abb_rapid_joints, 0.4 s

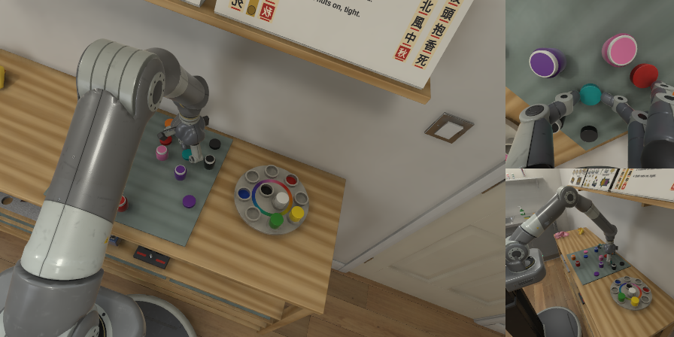R joints -5 51 -1 88 -11 48 -59, 671 38 32, 0 0 -100, 65 76 0, 36, tips 0 -30 176, 30 110 168, 0 30 178, -30 112 167. Torso joints 804. Base. Camera 85 -201 926, 57 1 -82, 29 -94 19
MoveAbsJ [-4.7,51.3,-1.5,88.0,-11.0,47.6,-59.5], vmax, fine, tool0;
g_MoveTo 36.5;
Set_thumb [0.0,-29.5,175.7];
Set_index [30.3,110.5,168.4];
Set_middle [0.0,30.3,177.6];
Set_ring [-30.3,112.2,166.8];
Set_torso [804.3];
Set_base [0.0,0.0,0.0];

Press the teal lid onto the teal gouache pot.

MoveAbsJ [-4.8,48.9,-1.5,88.5,-11.6,49.8,-60.1], vmax, fine, tool0;
g_MoveTo 21.5;
Set_thumb [0.0,-25.0,174.9];
Set_index [30.3,103.8,172.6];
Set_middle [0.0,22.0,175.6];
Set_ring [-30.3,99.0,174.8];
